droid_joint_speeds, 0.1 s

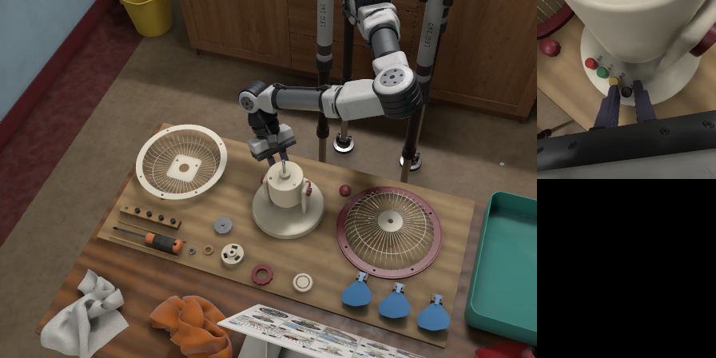R joints -30 100 107 127 -70 -97 -148, 642 -99 55, 34 40 -85, 77 -64 0, 20. Torso joints 686. Base. Camera 1413 268 1297, -50 -27 -83, -36 93 -8

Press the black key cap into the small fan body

[-0.02, 0.07, -0.14, 0.01, -0.13, -0.06, 0.05, 0.82, 0.000, 0.000, 0.000, 0.00]
